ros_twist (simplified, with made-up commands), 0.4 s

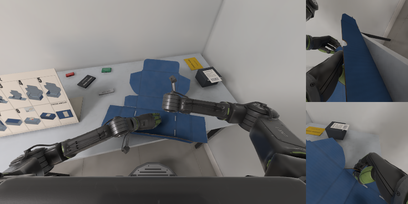R 456 -146 876, 46 13 -88, 8 -99 -11, 0, tips 17 41 122, 21 54 125, 5 53 125, -12 50 120, -27 51 109. L 379 25 814, 58 -2 -81, -1 100 -3, 96, tips 13 11 122, 21 -106 124, 5 -106 125, -13 -107 122, -28 -104 102. Base. Head 0 55. Camera 92 -1 1418, 57 0 -82, 0 -100 0

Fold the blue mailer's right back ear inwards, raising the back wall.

right_twist: {linear: {x: 0.029, y: -0.039, z: -0.020}, angular: {x: 0.39, y: 0.42, z: -0.13}}
right_gripper: {position: 0.000}
right_thumb: {thumb_x: 0.000, thumb_y: 0.000, thumb_z: 0.000}
right_index: {index_x: 0.000, index_y: 0.000, index_z: 0.000}
right_middle: {middle_x: 0.000, middle_y: 0.000, middle_z: 0.000}
right_ring: {ring_x: 0.000, ring_y: 0.000, ring_z: 0.000}
right_little: {little_x: 0.000, little_y: 0.000, little_z: 0.000}
left_twist: {linear: {x: 0.000, y: 0.001, z: 0.000}, angular: {x: 0.00, y: 0.00, z: 0.00}}
left_gripper: {position: 0.096}
left_thumb: {thumb_x: 0.000, thumb_y: 0.000, thumb_z: 0.000}
left_index: {index_x: 0.000, index_y: 0.000, index_z: 0.000}
left_middle: {middle_x: 0.000, middle_y: 0.000, middle_z: 0.000}
left_ring: {ring_x: 0.000, ring_y: 0.000, ring_z: 0.000}
left_little: {little_x: 0.000, little_y: 0.000, little_z: 0.000}
cmd_vel: {linear: {x: 0.000, y: 0.000}, angular: {z: 0.000}}
head: {pan: 0.00, tilt: 0.00}
